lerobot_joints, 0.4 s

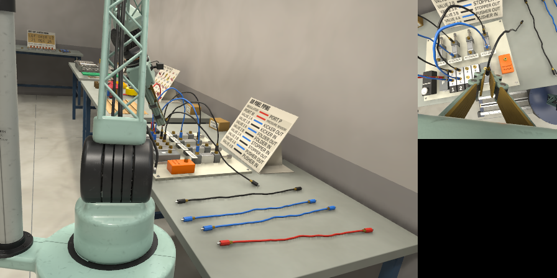R joints -15 18 124 -45 37 133, 665 16 208, 26 -37 -89, -96 -18 -20, 13. Torso joints 19. Base. Camera -617 -176 534, 96 -1 -29, 3 -99 13
{"j1.pos": -14.5, "j2.pos": 17.8, "j3.pos": 124.2, "j4.pos": -45.0, "j5.pos": 37.1, "j6.pos": 132.9, "grip.pos": 8, "t1.pos": 18.9, "forward.pos": 0.0, "left.pos": 0.0, "turn_left.pos": 0.0}

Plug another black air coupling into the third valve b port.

{"j1.pos": -18.4, "j2.pos": 28.9, "j3.pos": 121.0, "j4.pos": -73.0, "j5.pos": 41.5, "j6.pos": 141.0, "grip.pos": 0, "t1.pos": 18.9, "forward.pos": 0.1, "left.pos": 0.0, "turn_left.pos": 0.0}
